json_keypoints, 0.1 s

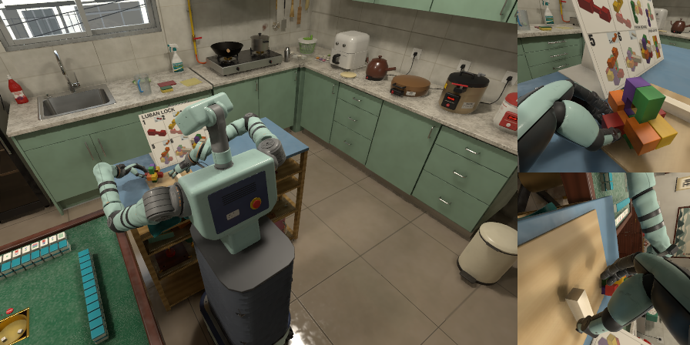R 453 54 60, 58 -1 -82, 2 100 0, 62, tips 13 2 104, 18 76 105, 4 77 105. L 569 191 44, -39 -65 -66, -86 51 0, 15, tips 14 -24 104, 19 -52 105, 4 -53 105. Base. Camera -668 349 927, 65 -44 -62, -57 -82 -1
{"right": {"points": [384.3, 55.3, 157.7, 452.4, 13.2, 59.4, 454.4, 95.0, 59.8], "thumb": [12.8, 1.9, 104.1], "index": [17.9, 76.1, 105.0], "middle": [3.7, 76.5, 105.2]}, "left": {"points": [615.6, 268.4, 123.1, 554.0, 199.6, 44.4, 584.5, 181.4, 44.5], "thumb": [13.5, -24.1, 104.1], "index": [18.9, -51.7, 105.2], "middle": [3.9, -52.6, 104.9]}, "base": [0.0, 0.0, 0.000]}

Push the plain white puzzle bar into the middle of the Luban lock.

{"right": {"points": [387.5, 55.6, 148.3, 455.7, 17.9, 50.1, 457.5, 90.1, 50.2], "thumb": [12.8, 8.9, 104.1], "index": [17.9, 69.2, 105.0], "middle": [3.7, 71.0, 105.2]}, "left": {"points": [615.6, 268.4, 123.1, 560.3, 195.8, 44.5, 578.2, 185.2, 44.5], "thumb": [18.2, -57.1, 88.1], "index": [16.5, -29.6, 94.8], "middle": [4.1, -40.7, 99.7]}, "base": [0.1, 0.1, 0.000]}
